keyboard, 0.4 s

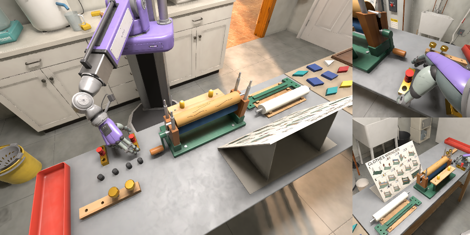R -225 551 357, 43 88 20, 42 0 -91, 93, tips 15 -10 122, 23 104 119, 6 105 123, -9 31 78, -18 32 70. Base. Camera 586, -6 76 65, 100 7 0

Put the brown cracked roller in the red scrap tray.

> r45 s1 x1
